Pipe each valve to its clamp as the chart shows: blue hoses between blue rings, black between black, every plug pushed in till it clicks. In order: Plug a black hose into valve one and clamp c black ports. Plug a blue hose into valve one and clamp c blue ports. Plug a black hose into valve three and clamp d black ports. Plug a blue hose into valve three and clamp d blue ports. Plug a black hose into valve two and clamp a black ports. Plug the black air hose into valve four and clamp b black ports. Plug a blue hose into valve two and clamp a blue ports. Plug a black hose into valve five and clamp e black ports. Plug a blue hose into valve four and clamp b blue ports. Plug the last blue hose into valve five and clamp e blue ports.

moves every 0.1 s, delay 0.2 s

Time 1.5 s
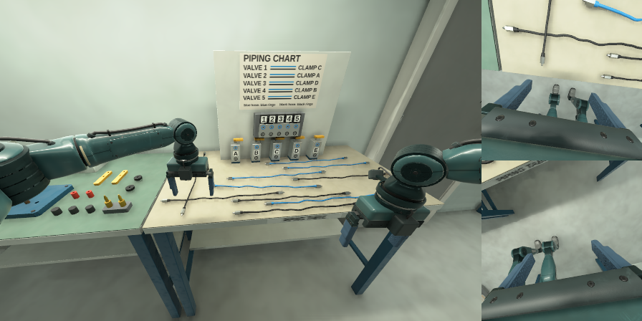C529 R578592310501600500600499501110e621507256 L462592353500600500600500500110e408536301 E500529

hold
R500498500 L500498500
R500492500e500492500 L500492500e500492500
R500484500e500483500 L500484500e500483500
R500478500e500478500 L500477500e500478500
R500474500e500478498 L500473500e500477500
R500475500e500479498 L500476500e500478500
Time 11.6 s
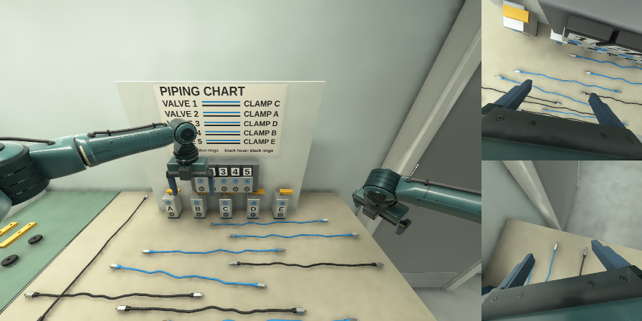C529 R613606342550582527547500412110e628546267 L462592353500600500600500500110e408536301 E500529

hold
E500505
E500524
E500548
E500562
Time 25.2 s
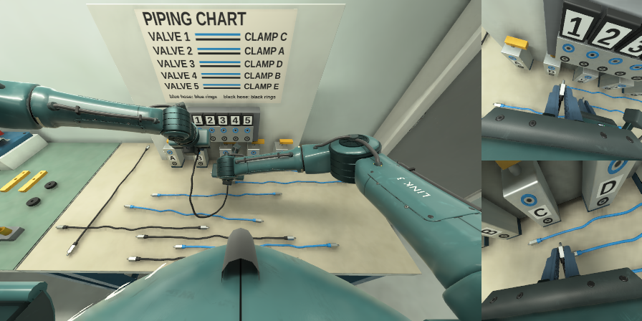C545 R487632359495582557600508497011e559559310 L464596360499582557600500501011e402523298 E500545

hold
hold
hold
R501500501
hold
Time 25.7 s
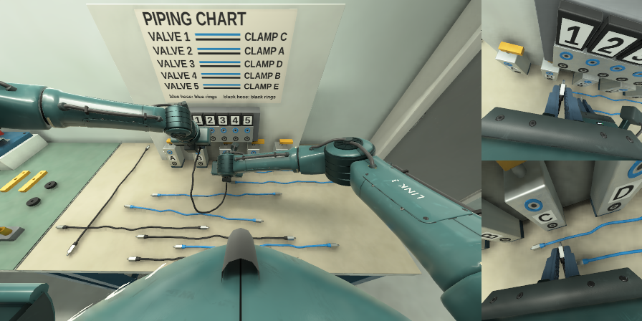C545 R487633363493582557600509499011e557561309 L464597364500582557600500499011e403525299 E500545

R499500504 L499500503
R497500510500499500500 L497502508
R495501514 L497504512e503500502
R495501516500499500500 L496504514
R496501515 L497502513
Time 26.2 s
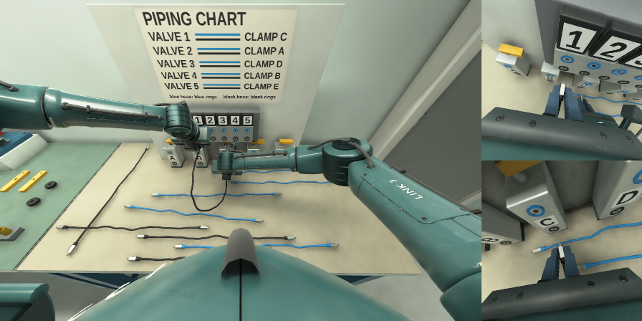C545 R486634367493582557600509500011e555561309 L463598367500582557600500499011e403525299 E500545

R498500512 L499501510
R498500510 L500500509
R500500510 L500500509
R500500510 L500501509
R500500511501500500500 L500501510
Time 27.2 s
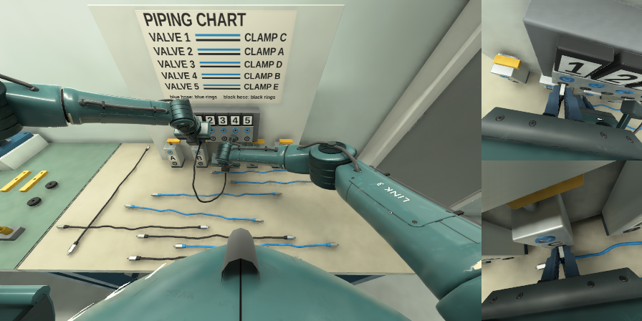C545 R484634376493582556600509500011e549563309 L463599375500582557600500500011e406527302 E500545

hold
R500499509 L500502509
R500499512 L500502511
L500502511
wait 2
R500499506e501495502 L500502506
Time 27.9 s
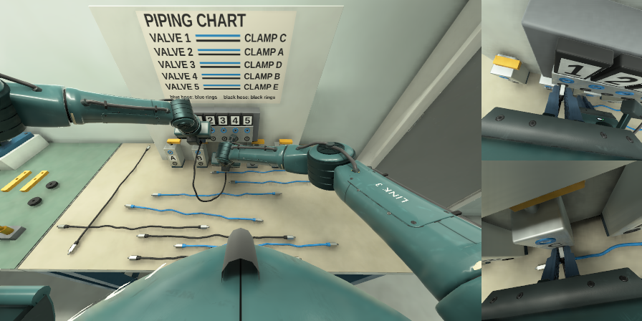C545 R484634377493583556600508500011e548563309 L463599376500583556600500499011e407527303 E500545

R500499502 L500502501
R500499500 L500502499
R500499499 L500502498
hold
hold
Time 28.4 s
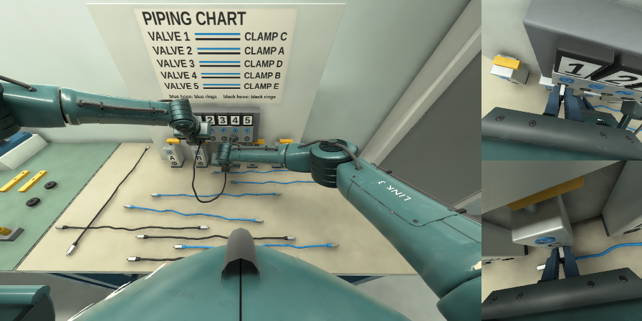C545 R484634375492582557600509501011e549562308 L463599374500582558600500499011e406527301 E500545

R500499499500500500515 L500502499499500500514
R500499499500500500514
hold
hold
hold
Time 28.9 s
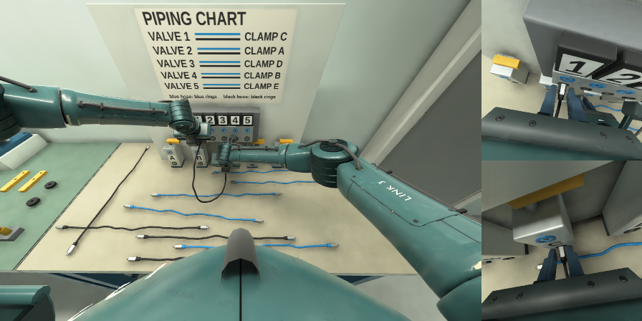C545 R484634375492582557600509501025e550562309 L463599374500582557600500499025e406527301 E500545

hold
R503490495500502500500 L500490494500499500500e498490497
R507481489500504500500 L501480489500498500500
R519479487500508499500 L502477487500495500500
R532485487500512499500 L504482487500493500500
R544491490500514499500 L506489490500492500500
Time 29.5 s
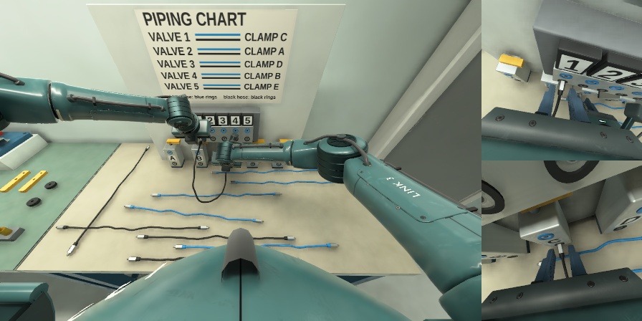C545 R488628372496582558599508494025e555558310 L463593370498582557600500503025e405523300 E500545

R552498492499515499500e534493500 L507495492500491500504
R555501494499515499500e533495498 L508499493500491500500
R555502494499515498500e534496495 L510502494500491500500
R556502494499516498500e533498493 L511505495500491500500
R556502495499516499500e532498492 L512508495500491500500
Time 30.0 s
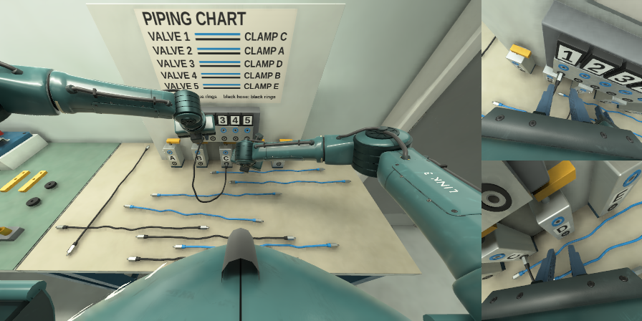C545 R515626367513582556594507468025e574555309 L467590366489582556598500519029e410520302 E500545

R555501496499517499500e530497491 L514511495500490500500
R555500496499518499500e527497491 L516514494500489500500
R553498496499518499500e526496490 L518517494500489500504
R551497496499518499503e522497491 L519519495500488500500
R550496497499519498500e519497491 L519520495500488500500
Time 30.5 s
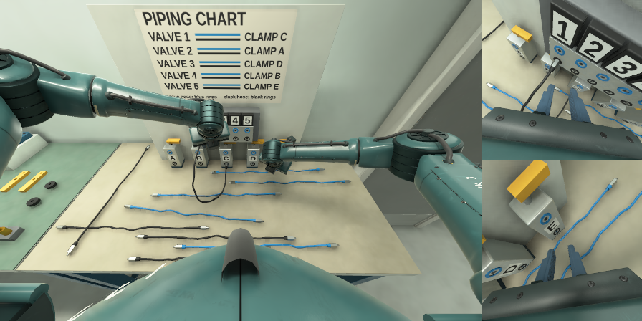C545 R545626365531582548580505440025e590553304 L475597363479582553593500538033e422524307 E500545

R549496497499519499496e518497491 L518520495500488500500
R550495497499518499500e519495490 L517519495500488500500
R551495497499518499500 L517520495500488500500
R552495496499518499500 L517519496500488500500
R553496495499518499500 L515518496500488500500
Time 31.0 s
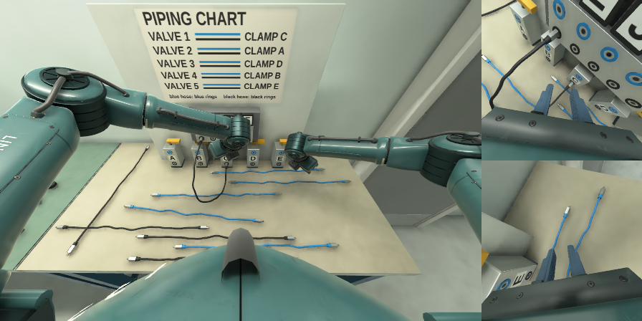C545 R569623363545582535557503418024e598552300 L484606360468582548583500556033e434530311 E500545

R554496495499518499500e516496489 L513516497500489500500e526513502
R553497495499518500500e513495491 L512516497500489500500
R553499496499518500500 L511516497500489500500
R551501495499517499500 L510518498500489500500
R543506496499515499500 L508519500500490500500
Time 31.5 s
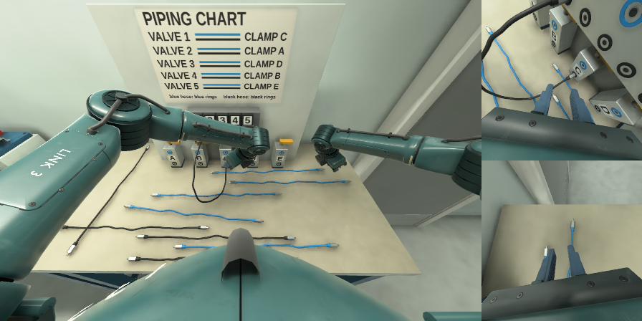C545 R601621360555582514523501403024e609550293 L492617358457582538567500574033e451541312 E500545

R532510499499513500500 L506520500500492500500
R519515501500509500500 L504521501500495500500
R508517502500505500500 L502520502500497500500
R502511501 L500512502
hold
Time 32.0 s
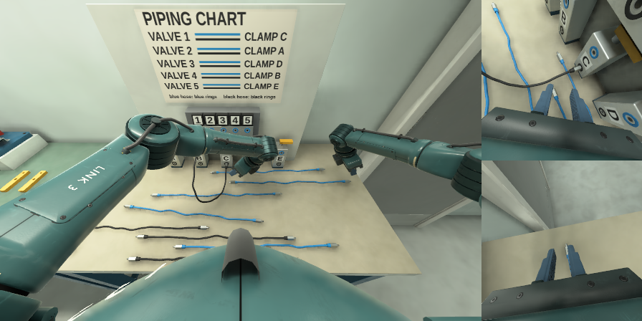C545 R616628359557582501503500400024e608554292 L495627359452582532556501583033e460551310 E500545

hold
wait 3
L500500500
R500499501
hold
hold
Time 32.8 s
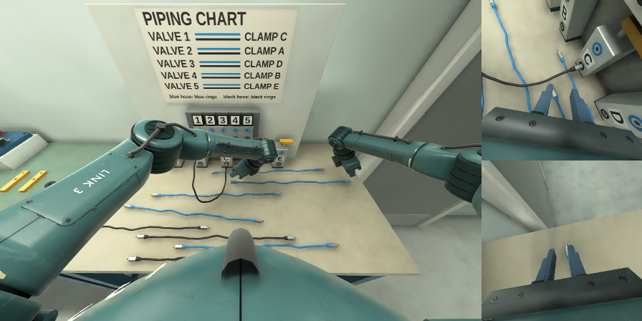C545 R616628360557582501503500400024e607554293 L495628359452582532556500583033e460551310 E500545

hold
R500508497 L499507498500497500505
R500516495500501500500 L498515496500494500504
R501520494e497506501 L497519495500492500500
R501519495500501500500 L497520496500492500500
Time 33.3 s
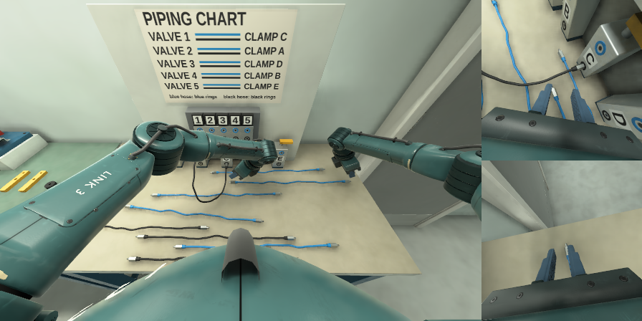C545 R616631359557582501502500400024e607556293 L494631358451582530553500585037e462554309 E500545

R500517496 L498519497500494500500
R500515498 L499516498500497500500
R500513499 L500514499
R500511500 L500512500
R500507500 L500507500
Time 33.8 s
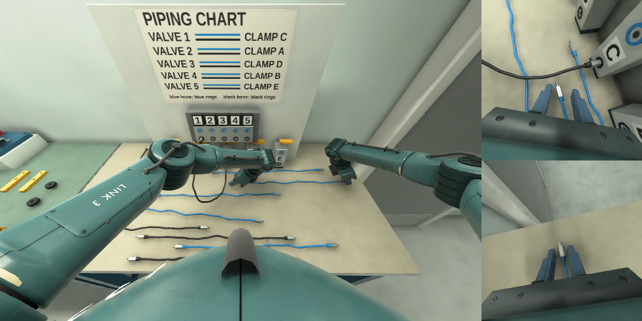C545 R616640357557582501501500400024e605560293 L493641357448582525545501589037e466561306 E500545

hold
R500505500500500500500
R500505500500500500476 L500504500499500500463
hold
hold
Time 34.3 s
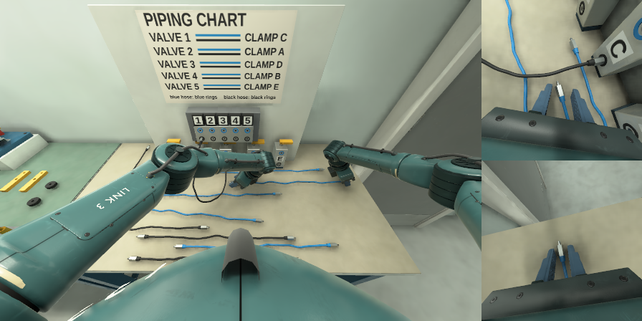C545 R616641357558582500501499400020e604561294 L494642357449582526545500589032e467562306 E500545

hold
hold
hold
hold
hold
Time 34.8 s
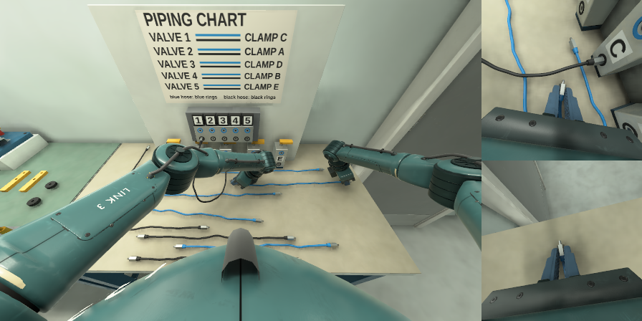C545 R616641357558582500501499400011e604561294 L494642357449582526545500589011e467562306 E500545

R500496502 L499495500e496492503
R499486502 L500485500e494485506
R499472501501499500500 L501472501500501500500e491478508
R496465499500498500500 L502465499e490475508
R494465499500496500500 L501464499500502500500
R492469500500495500500 L501468500500503500500
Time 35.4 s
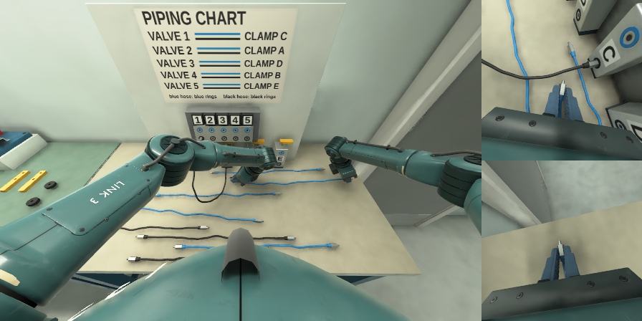C545 R615633357557582502503501400011e608555292 L494634357449582526546500589011e463554308 E500545

R492476500500495500500 L500475500500504500500
R492484500500496500500 L499482500500503500500
R495492500 L500491500
hold
hold
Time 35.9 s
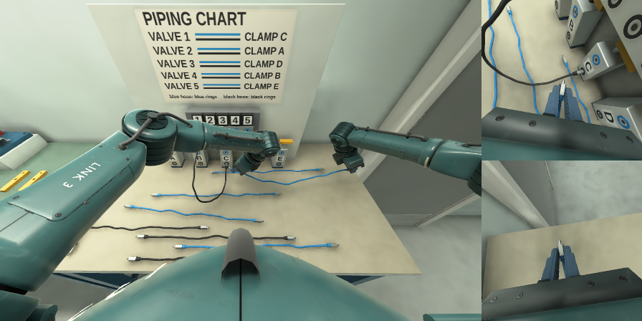C545 R611620357557582507510501401011e612550289 L494619357451582529550500586011e458546311 E500545

hold
R491492499501496500500e503492498 L498491499500503500500
R481483499501492500500 L496481499500506500500
R468478498501488500500 L493475499500509500500
R458480498501484500500 L491475498500512500500
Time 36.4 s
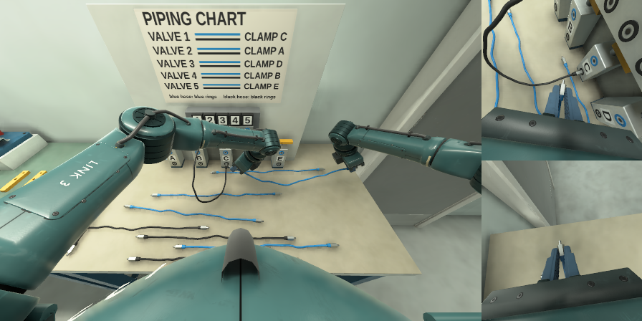C545 R608617357557582510514502401011e613547289 L494617356451582530553500585011e455542311 E500545

R451484499501482501500 L489478497500513500500e474475501
R448488498501482501500e492495508 L487482497500513500500
R447493498501481501500e491495509 L487485498499513500500
R447496499502481501500e487497512 L487486498499513500500
R447499499502481501500e485499513 L486488498500514500500
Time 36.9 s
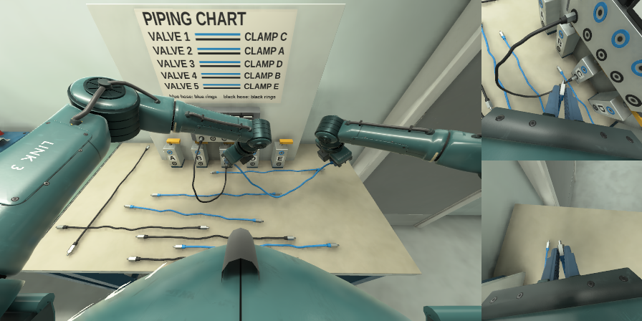C545 R584609356550582528544504410011e610545292 L488606355460582541571500571011e442531312 E500545

R446500499501482501500 L486488498500514500500
R446502500501482502500 L485489498500513500500
R446503501502481502500 L485489499500513500500
R447504501502481502500e478502514 L485489500500514500500
R446504501501482502500 L485489500500514500500
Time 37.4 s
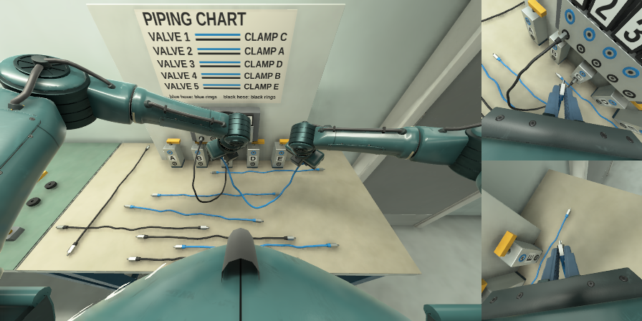C545 R555608356535582545572507431011e601546299 L480599354471582550586500550011e427524309 E500545

R445504501501482502500 L484488500500513500500
R445504502501482503500 L484488501500512501500
R444503503501482503500e472503512 L484486502500512501500
R444501502501482503500e471501511 L485485503500512500500
R444498503501483502500e470501510 L485482504500511500500
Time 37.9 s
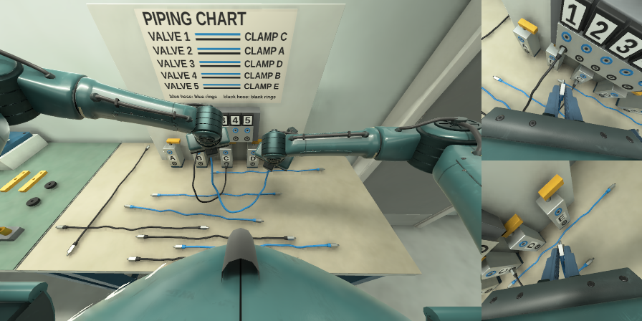C545 R526611356515582556590512459011e587548306 L472592354484582555596500527011e412520303 E500545

R444496503501484502500e468501509 L485482506500509500500
R445495506501485503500e466501508 L486482509500508500500
R449496508501486503500e468501506 L487485512500508500500
R459504512500488502500e474505503 L490496515500507500500
R471511515500490502500e481508501 L493506518500506500500
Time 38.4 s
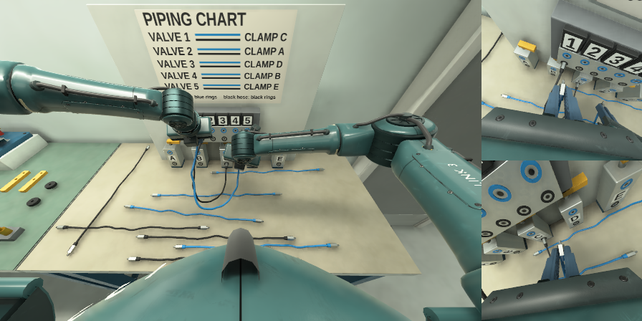C545 R496609359495581558598515488011e569548311 L464583358495582557600500509011e401517295 E500545

R484517516500493502500e487510500 L497514517
R493517514 L499516514500502500500
R498510508 L500510507
R500503502 L500503502
hold
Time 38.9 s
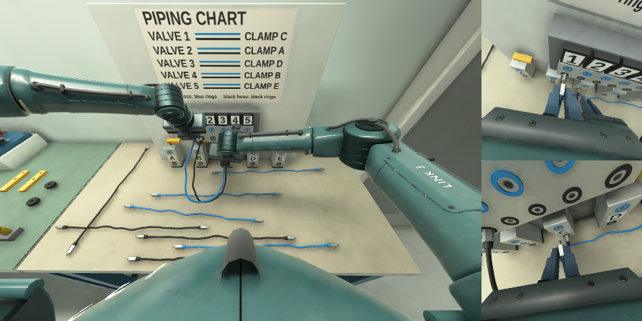C545 R484616366485581557598518501011e562552311 L462587366499582557600500501011e400520296 E500545

hold
hold
hold
R500501506 L501502506500501500500
R500503513 L503504511
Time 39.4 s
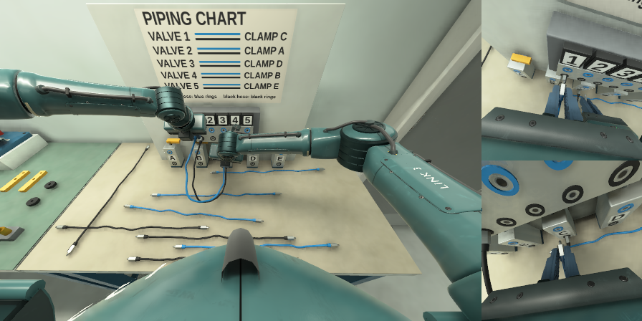C545 R484616366485581557598518501011e562552311 L462588366499582557600500501011e401520297 E500545

R500503514 L503505513500501500500
R500501512 L502503511e506499504
R500500510 L500500509
R500500509 L500499509
R500500510501500500500 L500501510
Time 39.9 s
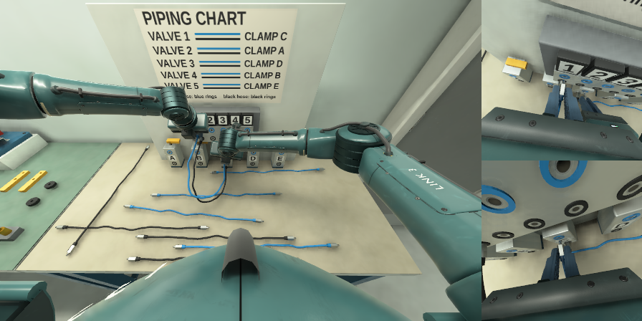C545 R484617372485581557598517501011e559554311 L463589371500582557600500499011e404521299 E500545

R500500512 L499502511
R500500514 L499502513
R500501516 L499502514
L499502512
hold
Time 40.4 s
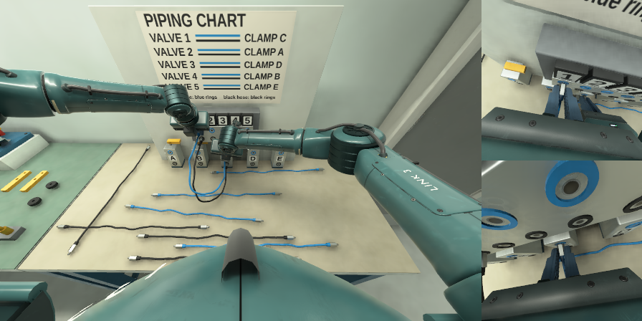C545 R484617376486582556599517500011e557554312 L463589376500582557600500499011e406523301 E500545

hold
R500500507 L500502506
R500500502 L500502502
R500500500 L499502500
R500500499 L499502499
